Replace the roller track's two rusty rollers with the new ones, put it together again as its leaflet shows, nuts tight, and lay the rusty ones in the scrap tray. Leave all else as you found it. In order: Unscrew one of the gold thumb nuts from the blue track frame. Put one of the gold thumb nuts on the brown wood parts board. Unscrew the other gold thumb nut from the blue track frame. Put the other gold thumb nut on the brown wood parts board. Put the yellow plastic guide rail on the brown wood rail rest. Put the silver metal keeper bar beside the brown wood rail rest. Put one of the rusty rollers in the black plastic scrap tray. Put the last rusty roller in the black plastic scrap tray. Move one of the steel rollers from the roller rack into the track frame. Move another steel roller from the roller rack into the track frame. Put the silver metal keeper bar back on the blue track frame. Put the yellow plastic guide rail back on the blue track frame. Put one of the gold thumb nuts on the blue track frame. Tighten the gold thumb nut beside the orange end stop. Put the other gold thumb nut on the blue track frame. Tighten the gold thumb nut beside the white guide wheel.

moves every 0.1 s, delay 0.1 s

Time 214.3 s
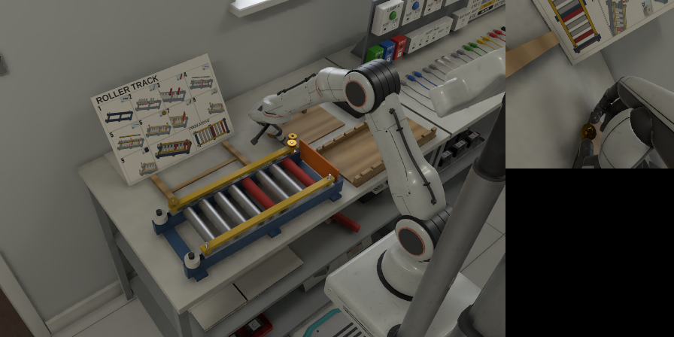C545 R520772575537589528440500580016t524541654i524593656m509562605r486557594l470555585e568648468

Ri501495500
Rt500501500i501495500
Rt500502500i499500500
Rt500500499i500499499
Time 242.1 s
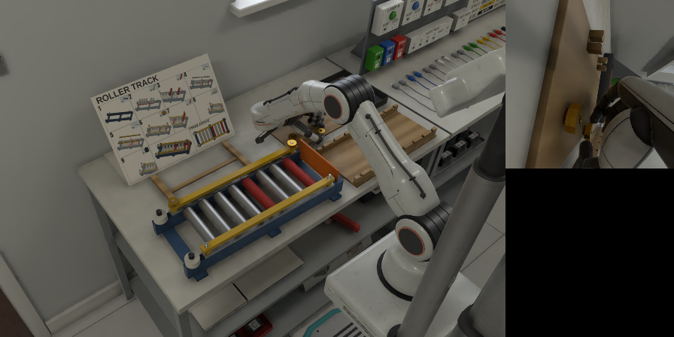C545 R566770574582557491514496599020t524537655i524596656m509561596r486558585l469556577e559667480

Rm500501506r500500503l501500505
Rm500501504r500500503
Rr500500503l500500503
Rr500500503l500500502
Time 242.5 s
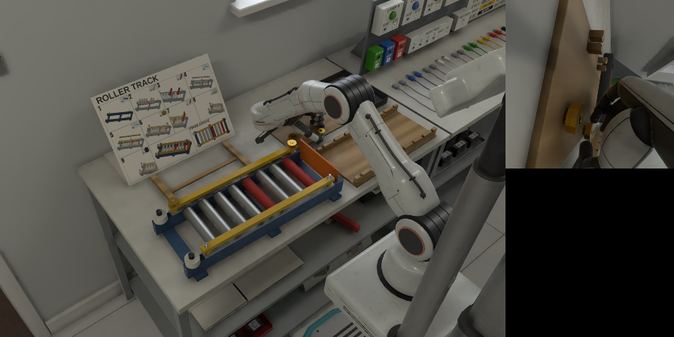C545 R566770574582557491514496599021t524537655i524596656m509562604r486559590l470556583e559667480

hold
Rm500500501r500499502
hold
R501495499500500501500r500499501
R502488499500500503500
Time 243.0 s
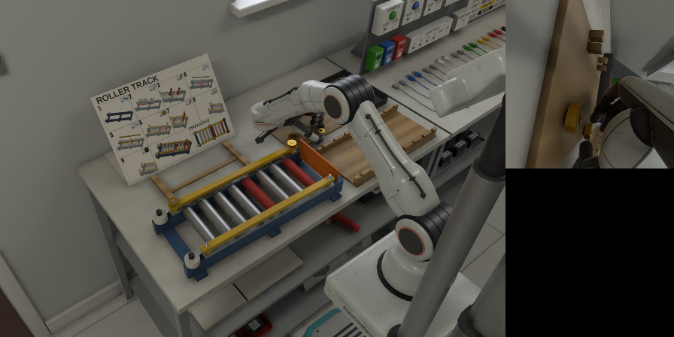C545 R566770574581557491514496599021t524537655i524596656m509562605r486558593l469555584e559667480

R502480501501499507500
R501475504501496511500
R500473507501494514500
R500474509501492517500
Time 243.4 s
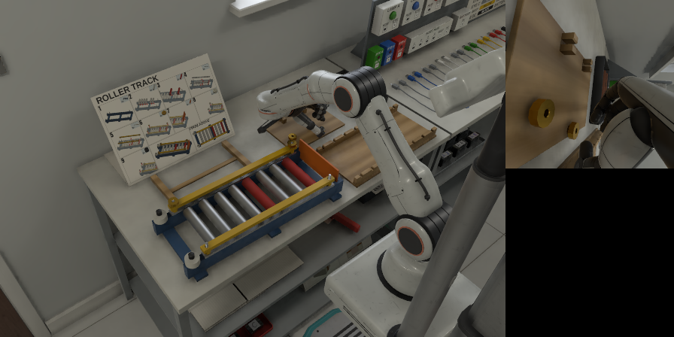C545 R565762576574567494510497599021t524537655i524596656m509562605r486557593l469555584e564659477

R500476511500490519500
R500475512499488521500
R499474513499488523500
R499472513498488523500
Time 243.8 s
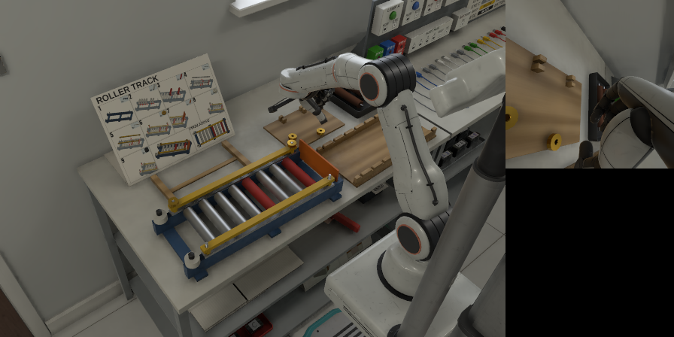C545 R564753581554584504495499600021t524537655i524596656m509562605r486557593l469555584e576645468

R500475513497489521500
R501480511497491518500
R501483510498492515500
R500484508498493513500
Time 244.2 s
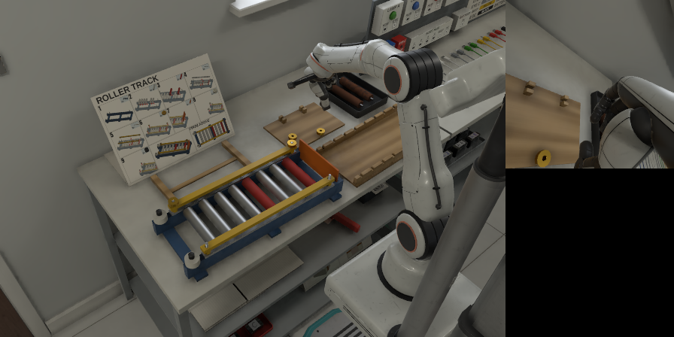C545 R562744587528596506480500598021t524537655i524596656m509562605r486557593l469555584e587638463

R499485508497494512500
R499488507497494511500
R500489506497495511500
R501489506497495511500
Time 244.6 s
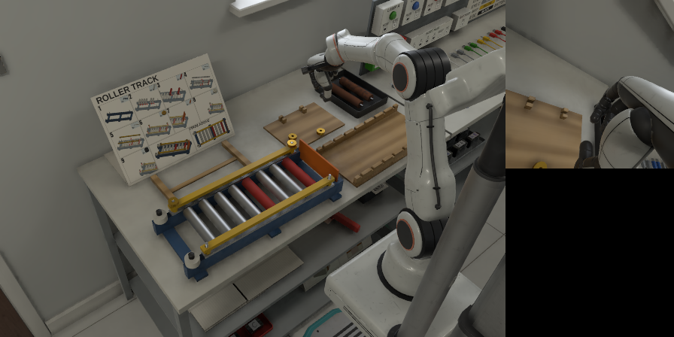C545 R560739590512599504470500596021t524537655i524596656m509562605r486557593l469555584e592638463

R500491505497495509500
R500494503497496506500
R500496501499498504500
hold
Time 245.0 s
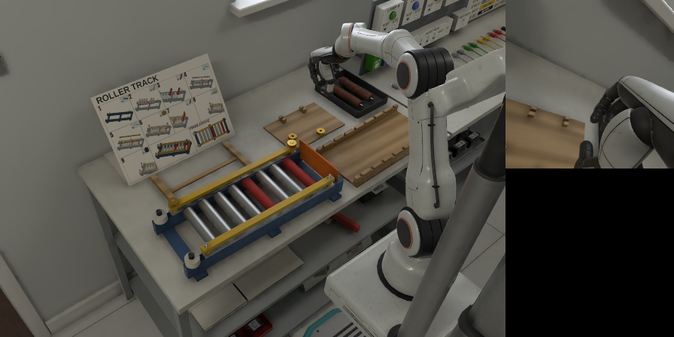C545 R560735592501600500465500594021t524537655i524596656m509562605r486557593l469555584e594639466

hold
R500499499
hold
B498503500
B492511500
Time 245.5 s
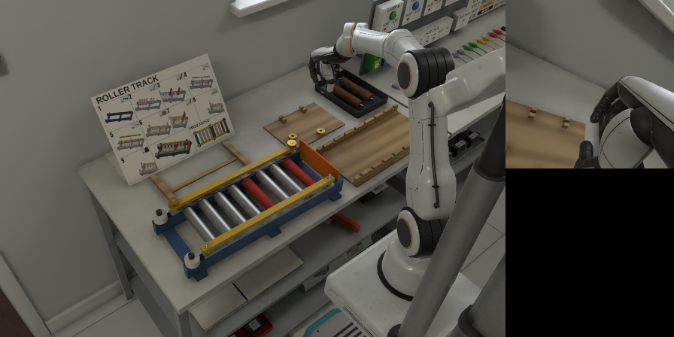C545 R560735592500600501465499593021t524537655i524596656m509562605r486557593l469555584e595639466

B484522500
B476532500
B470540499
B465546499
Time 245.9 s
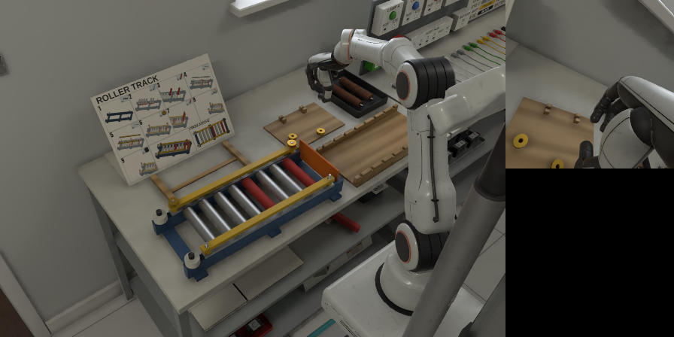C545 R556735580499600500465499593021t524537655i524596656m509562605r486557593l469555584e592639456

B464548500
B464547500
B467545499
B472538500
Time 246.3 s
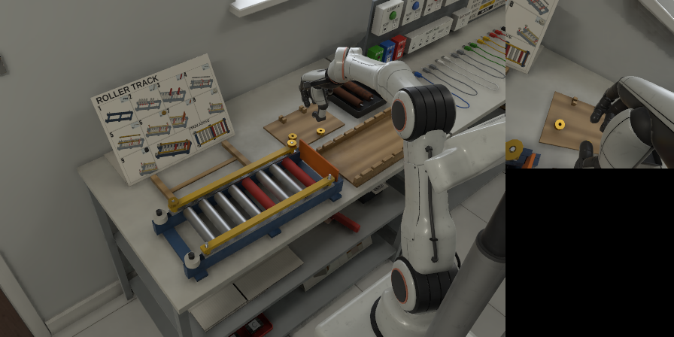C545 R549735555500600501465499594021t524537655i524596656m509562605r486557593l469555584e584639431

B477530500
B485519500
B494508500
R501501501499500500500
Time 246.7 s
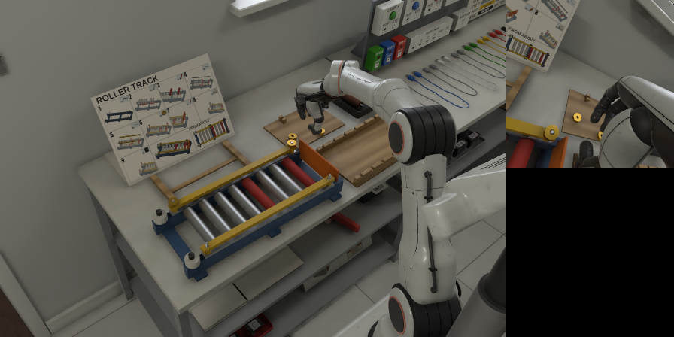C545 R545735541500600501465499594021t524537655i524596656m509562605r486557593l469555584e580639415

hold
hold
hold
hold
hold
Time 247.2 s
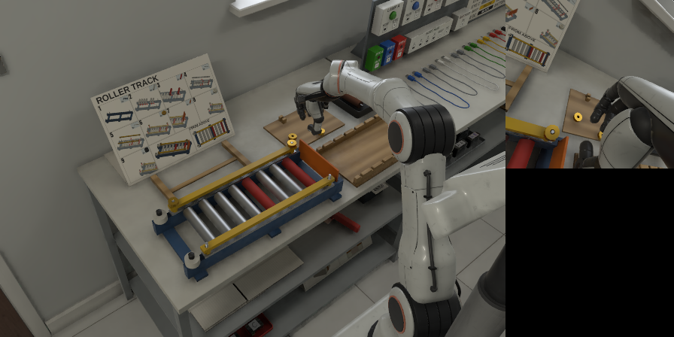C545 R545735541500600500465500594021t524537655i524596656m509562605r486557593l469555584e579639415

Rt500500501i500502503m499500501
Rt501492511i500513514m499501516
Rt500473521i501532521m498520548
Rt501456519i506543516m499551565
Rt499460508i507532506m501580551
Rt498477500i504514500m502566522
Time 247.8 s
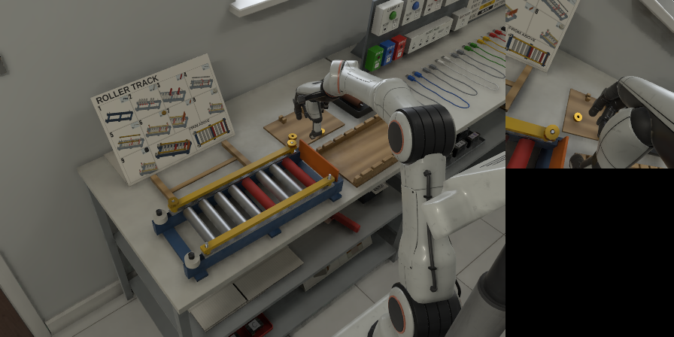C545 R545735541500600500465500594075t524510676i525630678m507581656r486557593l469555584e579639415

Rt497490498i505507499m502537503
Rt498496499m501512499
Rm500504500
hold
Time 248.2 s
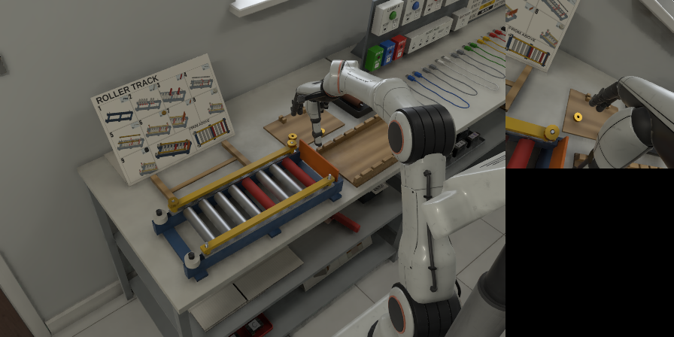C545 R545735541500600500465500594136t522485675i533648677m509648678r486557593l469555584e579639415

R502501502500499500500t500505501i500492501m500493500
R505505508501498500500t500511501i500486501m500488500
R508508513501497500500t500512501i500487500m500488500
R509509514501496501500t500513500i500489500m500488500
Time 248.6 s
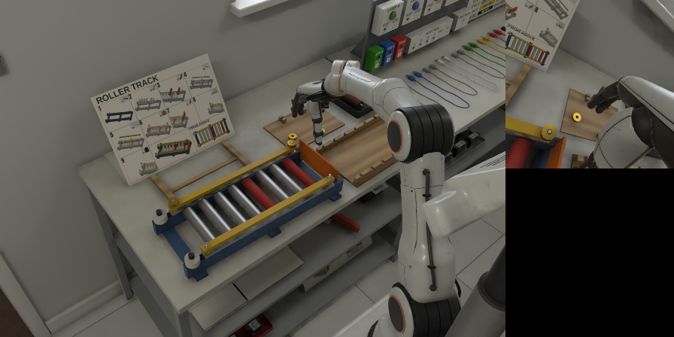C545 R546737544500600501463499593124t522493677i533637678m509640678r486557593l469555584e580640417

R510510516501496501500t500512500i500488500m500488500
R512513519501495501500t500512500i500487500m500488500
R514515522501494501500t500512500i500488500m500488500
R514515524502494501500t500511500i500488500m500488500
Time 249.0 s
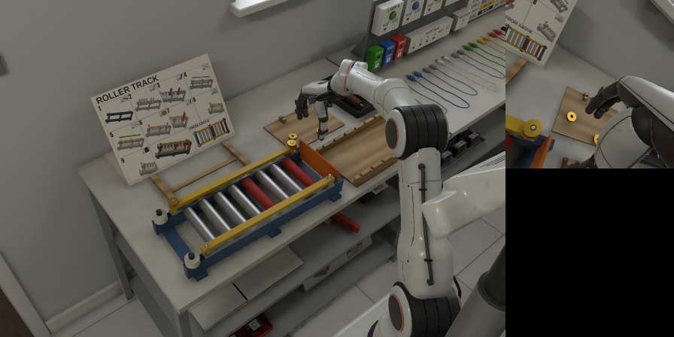C545 R551743552499600501456499590094t522508677i533621678m509625678r486557593l469555584e581645425

R514515524502494501500t500510500i500488500m500488500
R513515522502494501500t500510500i500488500m500488500
R513515522502495501500t500510500i500488500m500488500
R513515522502495501500t500510500i500488500m500488500
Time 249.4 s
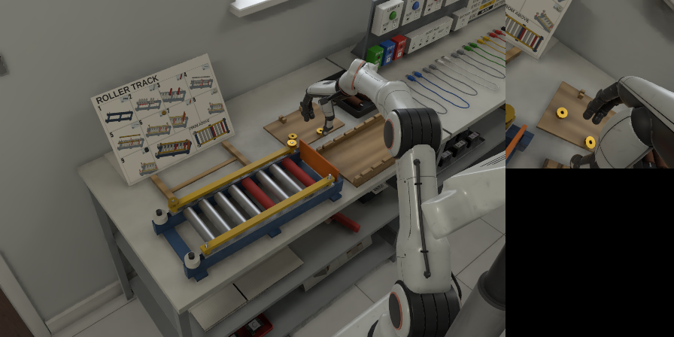C545 R556750563498600502448497585065t522521677i533606678m509609678r486557593l469555584e584655435

R512513519502495501500t500510500i500494500m500488500
R509510514502496501500t500510500i500495500m500495500
R507506511501497501500t500505500i500499500
R507506510501498501500t500502499i500495499m500498499r500500499l501500499
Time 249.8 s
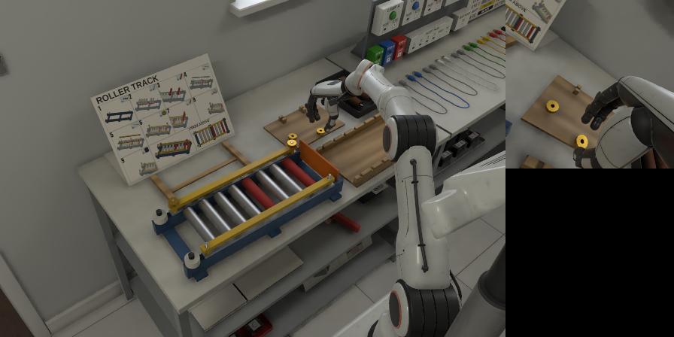C545 R561755570497600504442495581042t522534677i533597678m509597678r486557593l469555584e587666443

R505505508501498500500t500501500i500498500m500497500r500500501l501500500
Ri501500500m500499500
Rt500504500i500499500m500499500r500500499l500500499
Rt500502500i500500501r500499500l500500501
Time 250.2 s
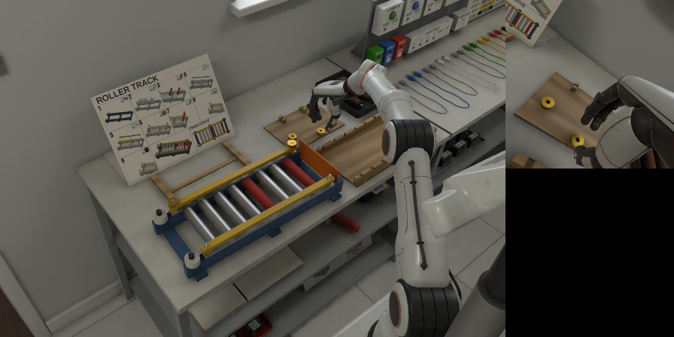C545 R562757573497600504440495580039t522535677i534595678m509595678r486557594l470555584e588671447

Ri500499500r500500499
Rt500505499i500498499m500497499r500500499l500500499
Rt500501500i500500499m500500501r500501500l501500500
Ri500501500r500500501
Rm500501501
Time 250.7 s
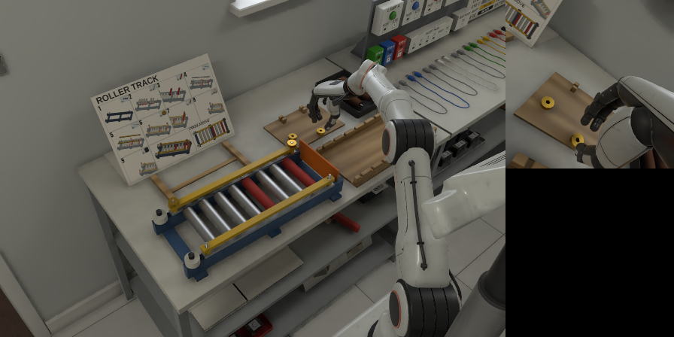C545 R562757573497600504440495580033t522539676i534593677m509594678r486557593l470555584e588671446

hold
hold
R500507499
R500515500
R499520500499500500500
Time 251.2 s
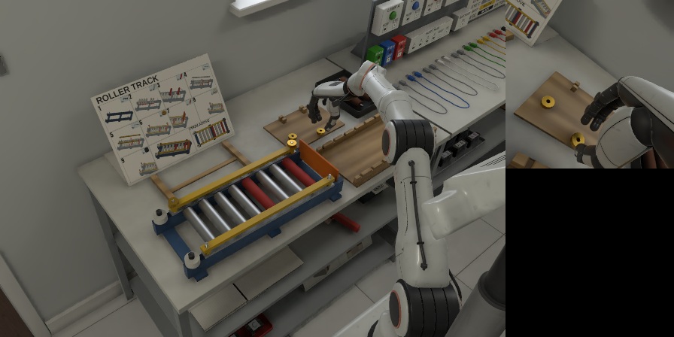C545 R562759573497600504440495580035t522538676i534594678m509595678r486557594l470555585e588671447

R499517501
R500512501500500499500
R500508500
R500503499
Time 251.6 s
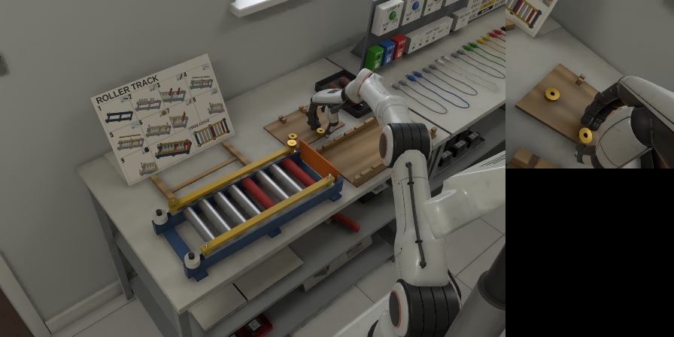C545 R562766574498600503440496580035t522538676i534594678m509595678r486557594l470555585e588676449

R500502498t500502500i500498500m500496499
Rt500508500i500493500m500491499
Rt500512500i500489500m500488500
Rt500511500i500489500m500490500
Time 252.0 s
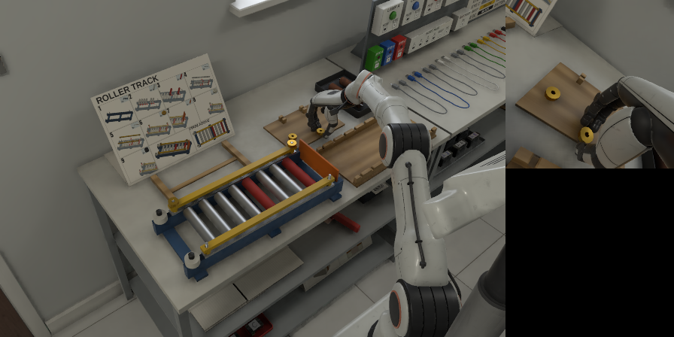C545 R562767574498600503440496580025t522543677i534590678m509588678r486557594l470555585e588676449

Rt499500500i500499500m500499500
Rt500506498i499499499m500498498r500500499l500500499
Rt501512496i498497498m500495497r500500496l500500496
Rt501516495i498494498m500493497l501500496
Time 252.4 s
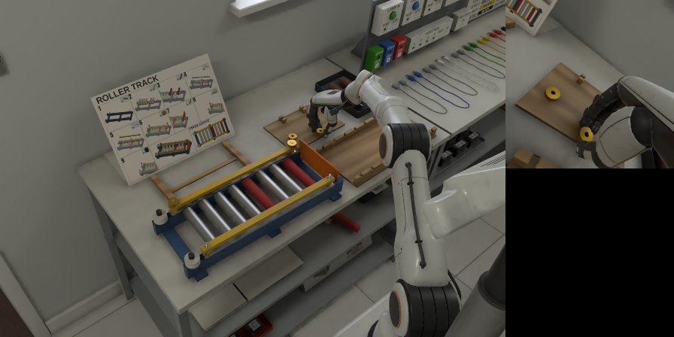C545 R562767574498600503440496580021t522545677i534587678m509586678r486557593l470555584e588676449

Rt501514496r500500496l501501496
R500500499t501515496i499492498m499491497r500500496l501501496
Rr500500496
Rr500501496l500501497
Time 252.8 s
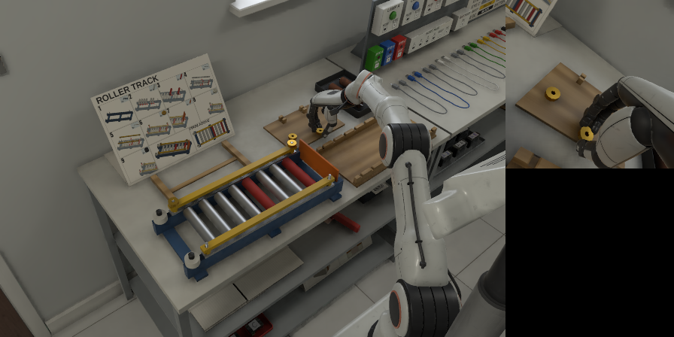C545 R562767574498600503440496580019t522546676i534587678m509586678r486557587l470556579e588676449

Rr500501496l500501497
hold
Rr499501496l500501497
hold
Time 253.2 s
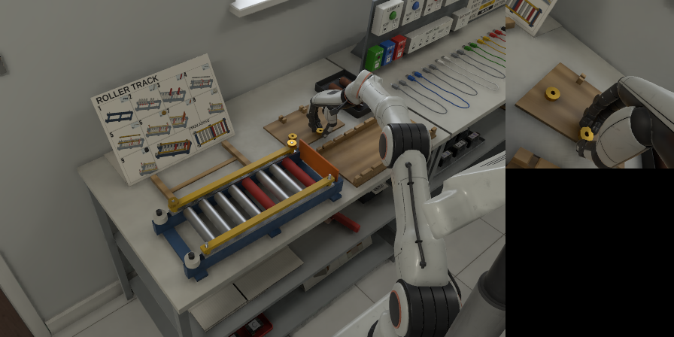C545 R562767574498600503440496580019t522546677i534587678m508585678r486557583l470557575e588676449

R500498499
R500496498r500502499l500501498
R500492498
R500488499
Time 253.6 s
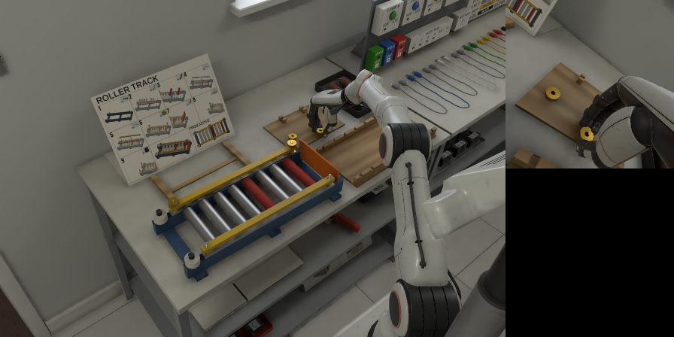C545 R562767574498600503440496580019t522546677i534587678m508585678r486559580l469559573e588676449

R499486499r499502499
R499487499
hold
R500497499
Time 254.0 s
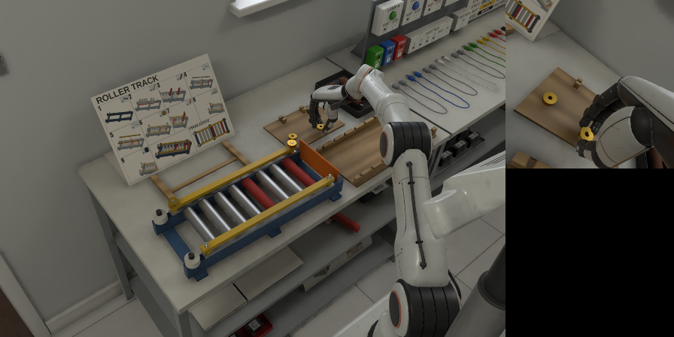C545 R562762574498600503440496580019t522546677i534587678m508585678r485561580l469559572e588674448

hold
R500498499
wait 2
R499491488500510500500
R498484477500519500500
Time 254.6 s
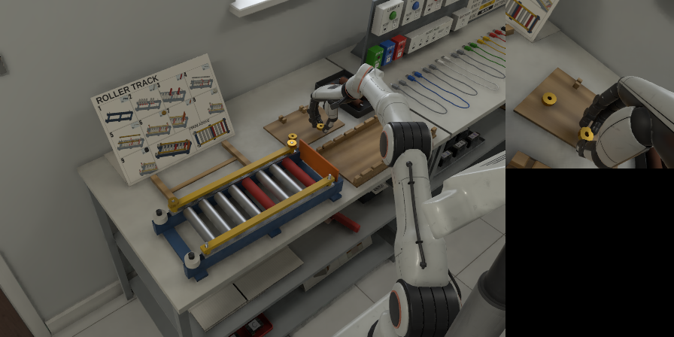C545 R562762574498600503441496581019t522546677i534587678m508585678r485561579l469559572e588674448

R498479473500521500500
R499482476499519499500
R498484478499519499500
R498484479500518499500
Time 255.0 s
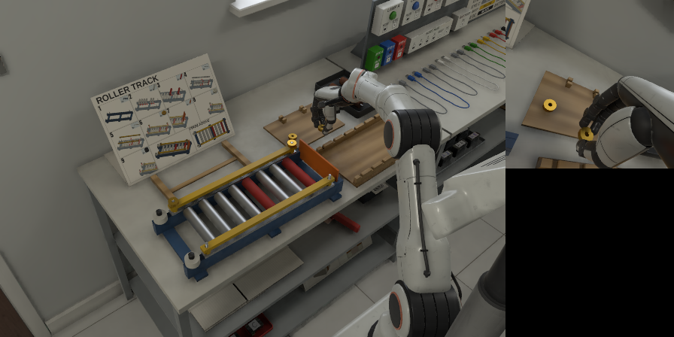C545 R562755564498600503468496595019t522546677i534586678m508585678r485561579l469559572e585657436

R498484478499517499500
R498483478499518499500
R499484479499518499500t500515496
R499485479499518498500
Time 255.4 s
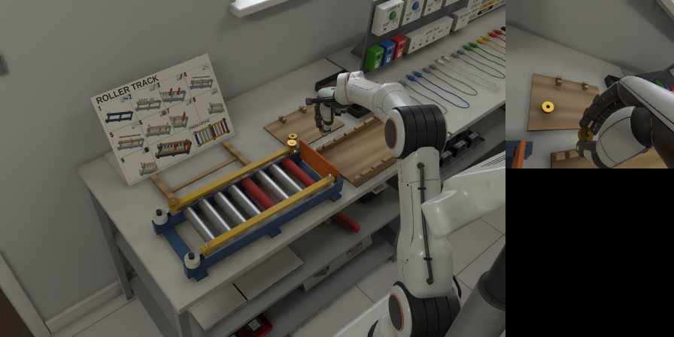C545 R561748555498600504495496600019t522546677i534586678m508585678r485561579l469559572e581647426

R499485478499518498500
R499485478499518499500
R500485474499523499500
R499486469498528499500
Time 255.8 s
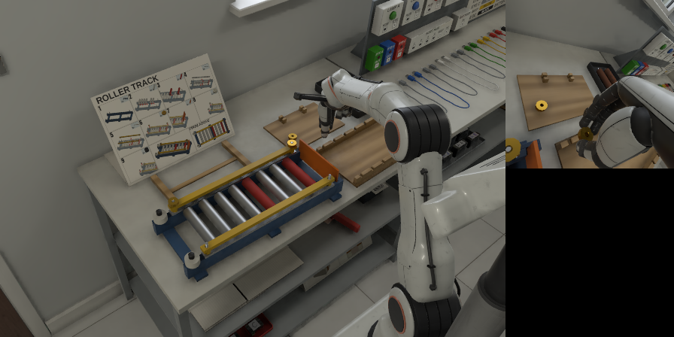C545 R561742546499600503523497597019t521546677i534586678m508585678r485561579l469559572e579640417

R499486465499531499500
R499488458498536499500
R499490451498543499500
R498494449498546499500
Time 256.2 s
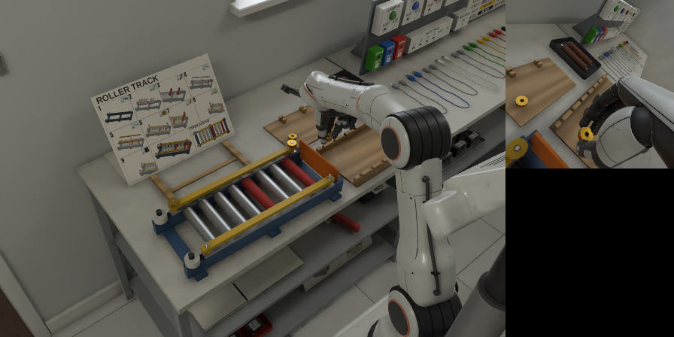C545 R561737529499600503568498574019t521546677i534586678m508585678r485561579l469559572e575636409

R499500449497546500500
R499505450497545500500
R498508452497544500500
R497507459497537500500
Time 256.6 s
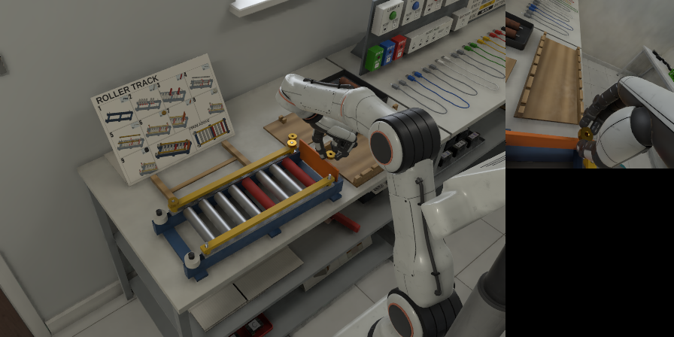C545 R560738508500600503599500514019t521546677i534586678m508585678r485561579l469559572e570637408

R498506468497527500500
R500503482497515500500
hold
R501499498
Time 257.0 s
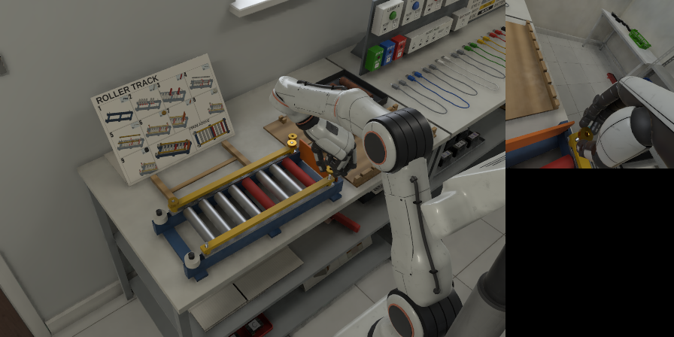C545 R559740497500600502598500480019t521546677i534586678m508585678r485561579l469559572e567638410

hold
hold
R501500499499500500500
R501501499
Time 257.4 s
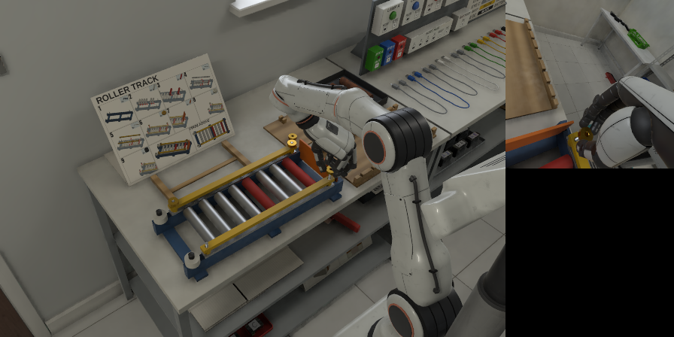C545 R559740497500600500598500480019t521546677i534586678m508585678r485561579l469559572e567639411

R500503500
R500505500
R500504500
R501502499
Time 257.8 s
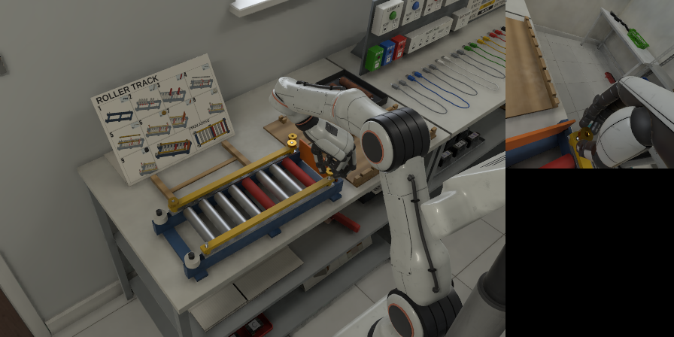C545 R559742497500600500598499480019t521546677i534586678m508585678r485561579l469559572e567640412

R501502499
R501504499
R500505500
R500505499
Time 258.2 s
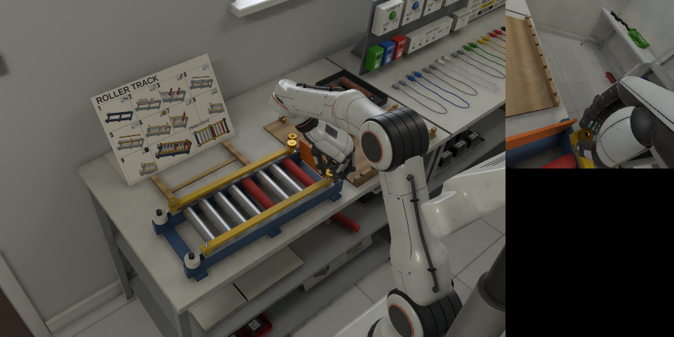C545 R559744497500600500598500480019t521546677i534586678m508585678r485561579l469559572e567640413

R500504499
R500503499
hold
hold
R500501499500525501500
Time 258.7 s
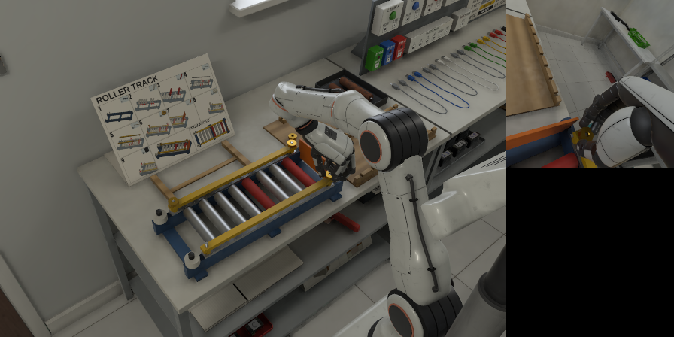C545 R559745497501600500598499480019t521546677i534586678m508585678r485561579l469559572e566640413

R501501499500549501500
R501501500499558501500
R501501499500559501500
R500501499500560501500
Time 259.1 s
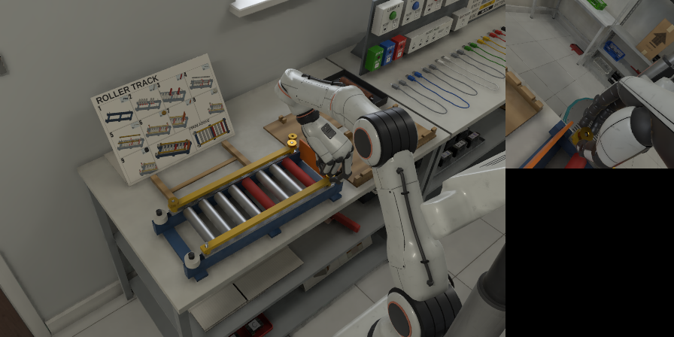C545 R559745497501600500572500430018t521546677i534586678m508585678r485561579l469559572e566649425

R500501500499554501500t501511497i499494498m500494497
R500501501499533502500t500504499i499498499m500498499
R500501500500509502500t500499500i500501500m500501500
R500501496501499501500t500498500i500501500m500501500
